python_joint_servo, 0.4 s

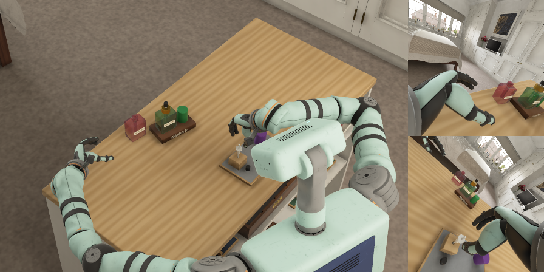R joints 76 60 -48 126 89 -112 109, 512 -138 125, 4 0 -100, 100 5 4, 40, tips 13 13 104, 18 65 105, 3 65 105. L joints 65 48 -43 55 139 -41 17, 727 198 68, 7 -91 -41, -100 -8 0, 70, tips 13 2 104, 18 -80 105, 3 -80 105. Torso joints 171. Base. Camera -473 699 1544, 55 -39 -74, -55 -83 4
right.servo_j([1.329, 1.044, -0.844, 2.196, 1.551, -1.962, 1.900])
right.gripper.move(0.040)
right.move_thumb(0.013, 0.013, 0.104)
right.move_index(0.018, 0.065, 0.105)
right.move_middle(0.003, 0.065, 0.105)
left.servo_j([1.138, 0.843, -0.753, 0.958, 2.425, -0.708, 0.299])
left.gripper.move(0.070)
left.move_thumb(0.013, 0.002, 0.104)
left.move_index(0.018, -0.080, 0.105)
left.move_middle(0.003, -0.080, 0.105)
torso.move(0.171)
base.move(0.000, 0.000, 0.000)

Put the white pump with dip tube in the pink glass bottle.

right.servo_j([1.327, 1.043, -0.843, 2.195, 1.549, -1.962, 1.899])
left.servo_j([1.161, 0.813, -0.783, 0.956, 2.374, -0.633, 0.320])
left.gripper.move(0.067)
left.move_thumb(0.013, -0.001, 0.105)
left.move_index(0.018, -0.079, 0.105)
